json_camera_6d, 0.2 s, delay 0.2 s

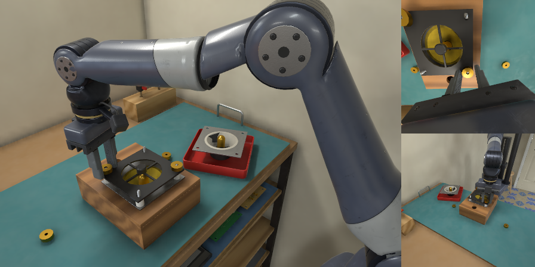R -198 70 615, 0 85 52, -42 48 -77, 32. Camera 511, 0 -85 -53
{"arm": {"position": [-0.198, 0.070, 0.615], "rotation": [0.908, 0.217, -0.358, -0.419, 0.476, -0.773], "gripper": 0.032}}

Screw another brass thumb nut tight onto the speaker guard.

{"arm": {"position": [-0.197, 0.071, 0.615], "rotation": [0.902, -0.229, 0.367, 0.432, 0.474, -0.767], "gripper": 0.032}}
